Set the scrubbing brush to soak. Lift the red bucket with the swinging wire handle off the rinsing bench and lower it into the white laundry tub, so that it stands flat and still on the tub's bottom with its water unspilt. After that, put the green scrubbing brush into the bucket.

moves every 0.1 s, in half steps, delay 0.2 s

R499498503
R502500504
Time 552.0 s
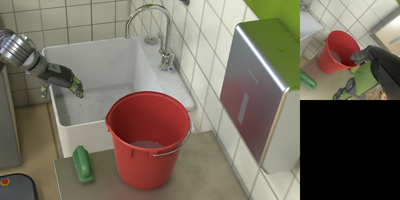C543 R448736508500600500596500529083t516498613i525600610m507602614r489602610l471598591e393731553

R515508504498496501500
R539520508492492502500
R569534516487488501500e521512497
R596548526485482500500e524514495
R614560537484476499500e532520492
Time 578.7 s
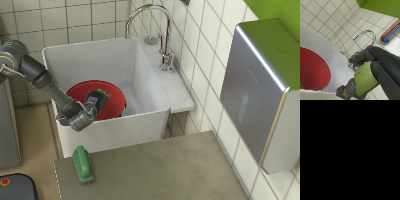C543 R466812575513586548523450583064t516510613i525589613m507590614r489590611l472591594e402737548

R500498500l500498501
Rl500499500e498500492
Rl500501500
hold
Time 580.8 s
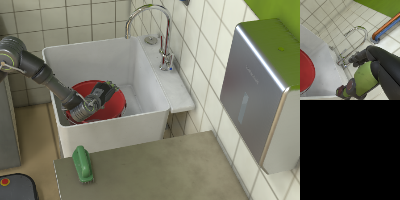C543 R476809584530584546528446579064t516510613i525589613m507590614r489590611l472590595e400736550

R526496585496530491500
R513508584492532497500e484496547
R501522574484534503500e480496547
R497534541469536505500e476494542
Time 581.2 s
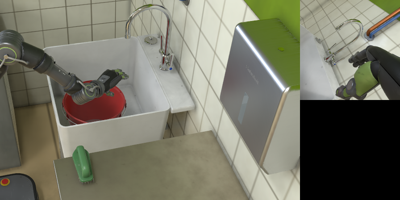C543 R484807600545581538537444574064t516510613i525589613m507590614r489590611l472590595e398735558

R499536498455536508500e472492539
R497528460447536514500e468490535
R490520427447540518500e465490529
R490514370450550525500
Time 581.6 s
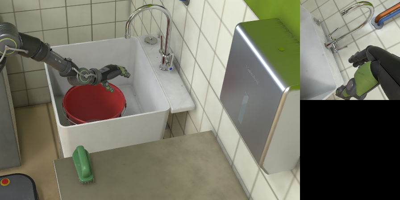C543 R485813608549587509557460572064t516510613i525590613m507591614r489590611l472590595e394733567

R490510304458558533500e485492496
R483506270469558537500e499494483
R461506278484552541500e502494477
R440504314497544541500e501496479
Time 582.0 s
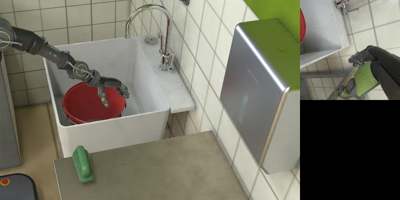C543 R484817581529589465583495556064t516510613i525590613m507591614r489590611l472589595e389732569

R428498350507536539500e501496482
R429492385517528532500e501496484
R435488413524520524500e501496484
R445486435527514516500e500498485
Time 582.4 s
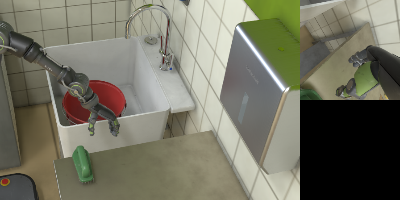C543 R473818542490590458593523528064t516510613i525590613m507591614r489590611l472589595e389730564

R458482451528508507500e500500487
R468478464527504501500e499498487
R477476473524502495500e501498488
R484478479520500495500e502498490
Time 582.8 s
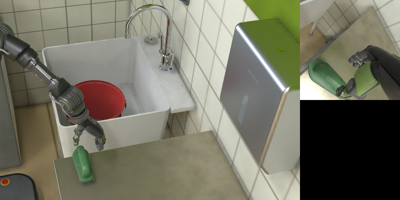C543 R461816528475594477592530524064t516510613i525590613m507591614r489590611l472589595e389730561

R488482484515500493500e501500493
R493486490511500495500e500500496
R496490495
R497494499502500499500
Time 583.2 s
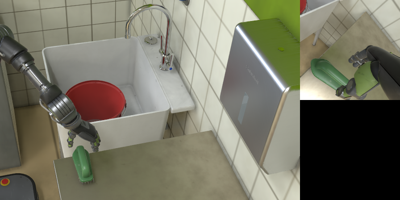C543 R458811524479597492593523528064t516510613i525590613m507591614r489590611l472589595e389729559

hold
hold
R499510503
R499522503
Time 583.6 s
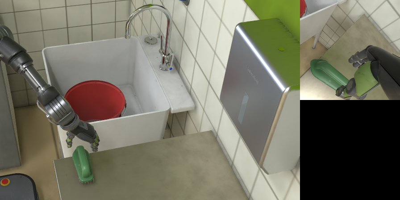C543 R458810523480598494594521528064t516510613i525590613m507591614r489590611l472589595e388729558

R499542503500498500500
R501558502t500502500i500498500m500497500r500498500l500498501
R500566500t501510500i500495501
R498562501t500501500i500499500r500496500e522512476
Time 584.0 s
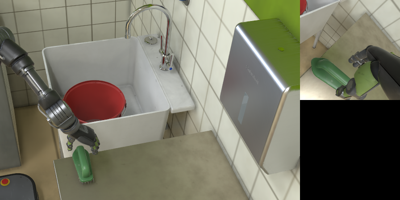C543 R458816523480598494593521529064t516510613i525589613m507591614r489590611l472589595e390730557

R496550502t500505500i500495501m500495500r500493500l500496501e520510482
R497536503t500506500i500490501m500492500r500491500l500494502e515508484
R499518503t500511500i500487501m500488500r500488500l500491503
R499508503t500511500i500488500m500488500r500487500
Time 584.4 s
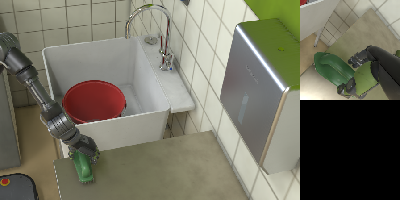C543 R458828523480598494593521529053t516515614i524584613m507586614r489584611l472585596e394732552

Rt500511500i500489500m500488500r500488500l500491502
R499500503500498500500t500511500i500490499m500488500r500489500l500491501
Rt500504500i500496500m500495500r500496500l500497501
R498498501t500503500i500503501m500495500r500496500l500497500
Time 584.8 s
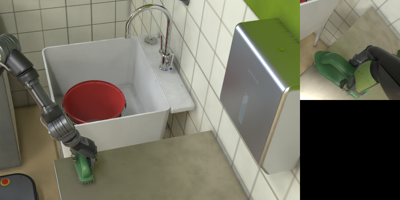C543 R458830523480598494593521529026t516528614i525570614m507571614r489570611l472576599e395732550

Rt500500499m500495500r500496500
Rl500499500
R499496503m500494500r500495500l500501500
R499488503m500494500r500495500
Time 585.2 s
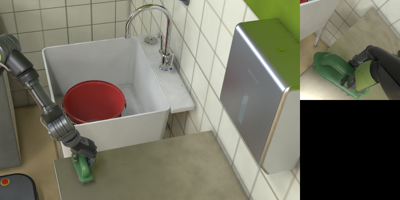C543 R458830523480598494593521530020t516530614i525569614m507564615r489564611l472571599e395732550

R498476501m500494500r499500500
R498452501m500494499r500501500l500504500
R498430501t502518495i500491499m499496498r500497499
R499418503t504534485i499483496m499493496l500502500
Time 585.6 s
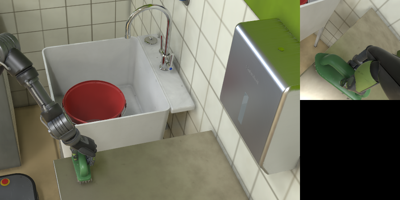C543 R458828523480598494593521530019t516529613i524569614m507559615r488561611l472573599e395732551

R497416503t507543475i498478493m499490494r500494498e483496543
R498416501m499489494l500499500e491502548
R499420503t510542475i498480493m499489495l500498500e490500536
R501440502
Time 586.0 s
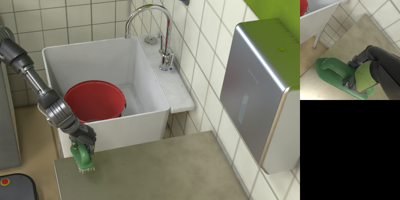C543 R458811523480598494593520530012t513532613i524564613m506556613r489558610l472576599e390730557

R498460501i501479493l500501500
R498480501
hold
hold
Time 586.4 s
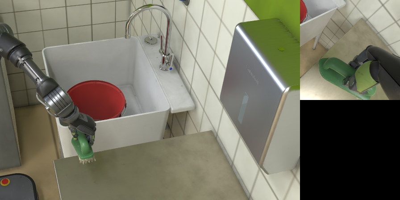C543 R458801523480598494593521530010t513534612i524564613m505556613r489557610l472575599e388729562

Rt512540476i495481493l500498500
R498498501
R500498504
R501500513500496500500t512540476m500491496l500501500
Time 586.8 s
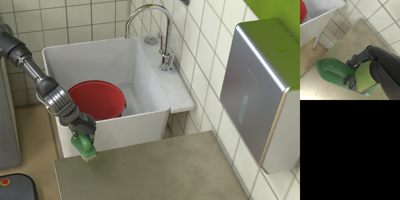C543 R458800523480598494593521530009t513534612i527563613m505555613r489558610l472574599e388729562

R505502529498492501500
R507506548498486501500
R511510567498482501500
R515512585500478500500t512540476i496479493e500506529
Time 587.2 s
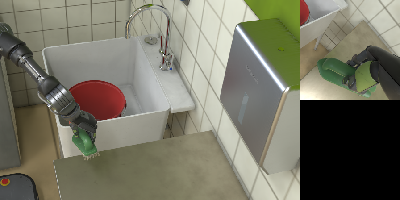C543 R459801526480598493592521533009t514534612i527564613m506555613r489557610l472575599e387729563

R517516598501474502500e502510532
R518518604499472503500e502512532
R517518607498474501500e502512532
R515516608500476500500i496477491r500499500e498506523
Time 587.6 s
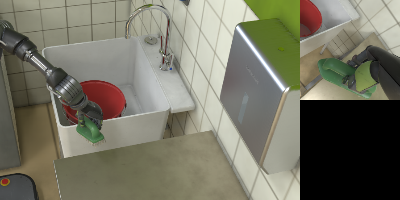C543 R462804544480597489585523548010t515534612i527565613m506555613r489557610l472575599e387731569

R510516608501476502500e496498502
R509516609499478503500e499494487
R506518608498478501500e500496491
R502518609500478500500e505502496
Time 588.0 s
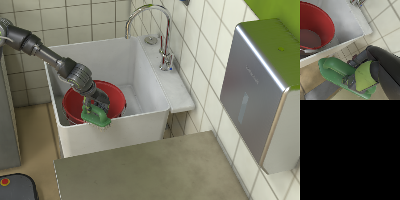C543 R465808565481597485575525562009t516534612i526564613m506555613r489557610l472575599e387732573

R498520609500478500500e511506499
R496518610500480500500e516506497
R493518609498480501500e519508502
R489516609498480501500e521512503
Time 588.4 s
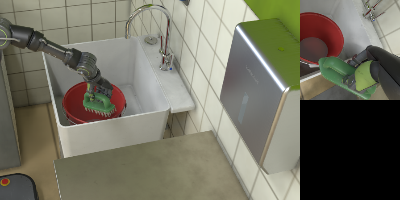C543 R465813587483597481564526572009t517534612i525564613m506555613r489556610l472575599e388732572

R486516608500482500500e523516507
R486516608500482500500e526520512
R485518604500482500500e529524515
R483518601498482501500e528526518
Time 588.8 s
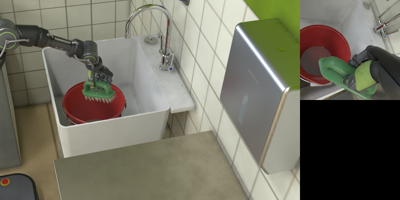C543 R463816609485596477554527580009t517534612i525564613m506555613r489556610l472575599e392735573

R482514590500484500500e525528517
R483510576500486500500e521526517
R486506555500490500500e517520512
R490502536500494500500e512512508
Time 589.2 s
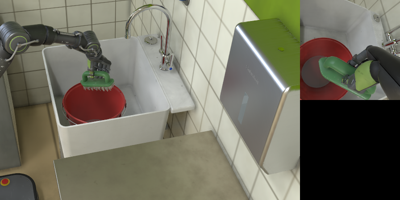C543 R460820629487596474543529585009t517534612i525564613m506555613r489556610l472575599e398740577

R493500519
hold
hold
Rt509539476m500492497r500499500
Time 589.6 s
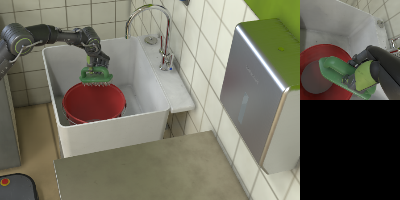C543 R459821636488596473540529587009t517534612i525564613m506555613r489556610l472575599e400743579

hold
hold
hold
Rr500498499
R499498498
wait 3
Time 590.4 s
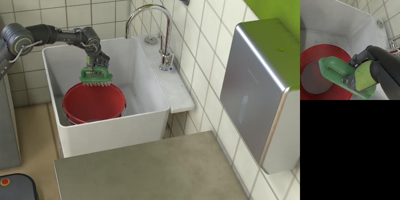C543 R459821635488596474540529587009t517534612i525564613m506555614r489555610l472575599e400743579

R496508502
R495520503
R495544504t508539476i497477492m500492496r500500501
R495564504
